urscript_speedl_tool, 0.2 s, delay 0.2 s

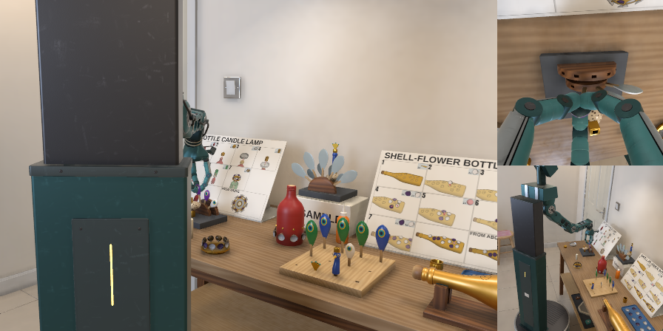R -165 316 1468, 13 99 -9, 33 -13 -93, 2, tips 0 -7 150, 6 3 151, -12 7 152. Base. Camera 424, 0 16 99, 100 -2 0

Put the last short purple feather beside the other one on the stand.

speedl(in_tool([-0.003, 0.002, 0.025, 0.00, 0.00, 0.00]), a=5)
rq_move(255)
set_thumb([0.000, 0.000, 0.000])
set_index([0.000, 0.000, -0.005])
set_middle([0.000, 0.000, 0.000])
set_base([0.000, 0.000, 0.00])
